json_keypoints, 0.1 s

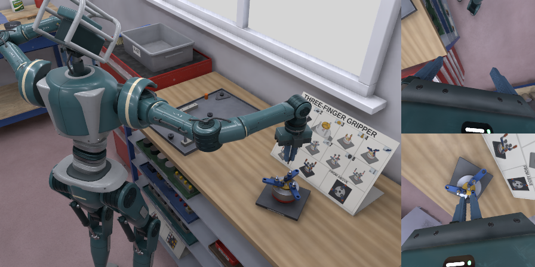R 114 -745 196, 0 1 -100, 51 -86 -1, 11. L 331 249 288, 0 0 -100, -42 91 0, 110. Base. Camera -896 -809 1023, 75 29 -60, 36 -93 -1
{"right": {"points": [114.2, -745.5, 315.6, 106.3, -731.6, 195.7, 121.8, -757.9, 195.5]}, "left": {"points": [330.2, 248.8, 407.5, 303.4, 307.7, 287.3, 358.2, 189.8, 287.7]}, "base": [0.0, 0.0, 0.000]}

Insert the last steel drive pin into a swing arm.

{"right": {"points": [100.5, -764.5, 287.6, 94.9, -755.9, 167.7, 105.1, -773.1, 167.6]}, "left": {"points": [330.4, 248.5, 407.1, 303.4, 307.4, 287.0, 358.2, 189.6, 287.2]}, "base": [0.0, -0.1, 0.000]}
